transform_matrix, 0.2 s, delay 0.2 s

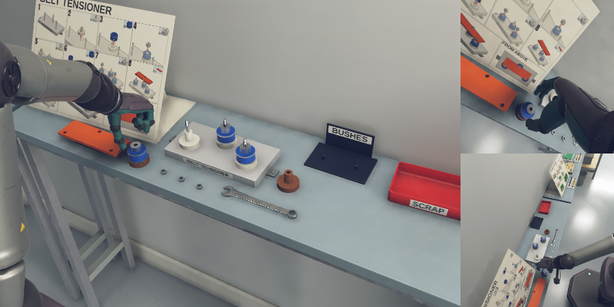R 534 166 956, 0 0 -100, 100 1 0, 56, tips 15 11 125, 24 82 125, 6 83 125, -10 40 66, -21 39 60. Base. Camera -100 -523 1641, 64 43 -64, 52 -85 -6
matrix: -0.014 1.000 0.002 0.534 1.000 0.014 -0.003 0.166 -0.003 0.002 -1.000 0.956; gripper: 0.056; thumb: 0.015 0.011 0.125; index: 0.024 0.082 0.125; middle: 0.006 0.083 0.125; ring: -0.010 0.040 0.066; little: -0.021 0.039 0.060
base: 0.000 0.000 0.000

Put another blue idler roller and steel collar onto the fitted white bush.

matrix: -0.014 1.000 0.002 0.534 1.000 0.014 -0.002 0.166 -0.002 0.002 -1.000 0.949; little: -0.021 0.039 0.059
